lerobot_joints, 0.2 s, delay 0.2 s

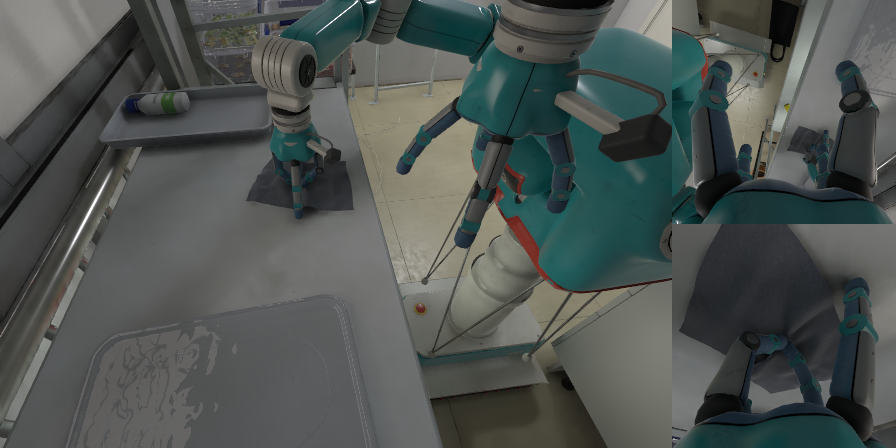R joints 111 26 -86 61 110 -88 62, 544 -35 927, 1 0 -100, 100 -9 1, 0, tips 0 -5 119, 80 0 120, 0 4 119, -85 0 117. L joints 152 67 -110 105 -40 91 117, 361 197 1114, 0 0 -100, 50 87 0, 126, tips 0 72 123, 72 0 123, 0 -72 123, -72 0 123. Torso joints 312. Camera 523 410 1328, -6 -64 -77, -99 12 -2
{"right_j1.pos": 110.7, "right_j2.pos": 26.2, "right_j3.pos": -86.4, "right_j4.pos": 61.4, "right_j5.pos": 110.1, "right_j6.pos": -88.2, "right_j7.pos": 61.7, "right_grip.pos": 0, "right_thumb_x.pos": 0.0, "right_thumb_y.pos": -4.6, "right_thumb_z.pos": 119.1, "right_index_x.pos": 80.0, "right_index_y.pos": 0.0, "right_index_z.pos": 120.3, "right_middle_x.pos": 0.0, "right_middle_y.pos": 3.8, "right_middle_z.pos": 118.8, "right_ring_x.pos": -85.1, "right_ring_y.pos": 0.0, "right_ring_z.pos": 117.4, "left_j1.pos": 152.1, "left_j2.pos": 67.2, "left_j3.pos": -110.4, "left_j4.pos": 104.6, "left_j5.pos": -39.7, "left_j6.pos": 91.0, "left_j7.pos": 116.7, "left_grip.pos": 100, "left_thumb_x.pos": 0.0, "left_thumb_y.pos": 72.3, "left_thumb_z.pos": 123.0, "left_index_x.pos": 72.5, "left_index_y.pos": 0.0, "left_index_z.pos": 123.1, "left_middle_x.pos": 0.0, "left_middle_y.pos": -72.4, "left_middle_z.pos": 123.4, "left_ring_x.pos": -72.3, "left_ring_y.pos": 0.0, "left_ring_z.pos": 123.3, "t1.pos": 312.0}

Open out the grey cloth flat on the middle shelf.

{"right_j1.pos": 112.3, "right_j2.pos": 26.1, "right_j3.pos": -85.2, "right_j4.pos": 59.7, "right_j5.pos": 110.8, "right_j6.pos": -90.7, "right_j7.pos": 60.9, "right_grip.pos": 0, "right_thumb_x.pos": 0.0, "right_thumb_y.pos": 2.6, "right_thumb_z.pos": 114.8, "right_index_x.pos": 80.3, "right_index_y.pos": 0.0, "right_index_z.pos": 120.2, "right_middle_x.pos": 0.0, "right_middle_y.pos": -7.8, "right_middle_z.pos": 111.2, "right_ring_x.pos": -81.1, "right_ring_y.pos": 0.0, "right_ring_z.pos": 119.4, "left_j1.pos": 152.1, "left_j2.pos": 67.2, "left_j3.pos": -110.4, "left_j4.pos": 104.6, "left_j5.pos": -39.7, "left_j6.pos": 91.0, "left_j7.pos": 116.6, "left_grip.pos": 100, "left_thumb_x.pos": 0.0, "left_thumb_y.pos": 72.8, "left_thumb_z.pos": 122.3, "left_index_x.pos": 73.1, "left_index_y.pos": 0.0, "left_index_z.pos": 123.6, "left_middle_x.pos": 0.0, "left_middle_y.pos": -72.4, "left_middle_z.pos": 123.5, "left_ring_x.pos": -73.2, "left_ring_y.pos": 0.0, "left_ring_z.pos": 123.8, "t1.pos": 312.0}
